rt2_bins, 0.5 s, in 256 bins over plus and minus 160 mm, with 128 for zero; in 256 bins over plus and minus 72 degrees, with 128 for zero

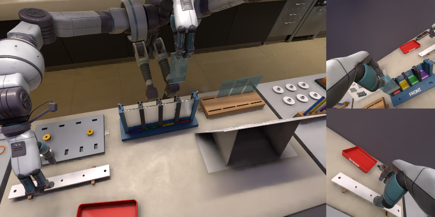R 821 -722 101, 3 0 -100, 98 -18 3, 59, tips 22 19 153, 30 98 155, 5 98 154. L 690 -189 347, 4 0 -100, -98 18 -4, 0, tips 22 -47 153, 30 -67 154, 6 -68 154. Camera 1136 -459 669, -57 27 -78, 40 91 2

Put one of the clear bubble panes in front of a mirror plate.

0 128 128 128 128 128 128 128 128 128 128 128 128 128 128 128 128 133 52 128 128 128 128 254 128 128 128 128 128 128 128 128 128
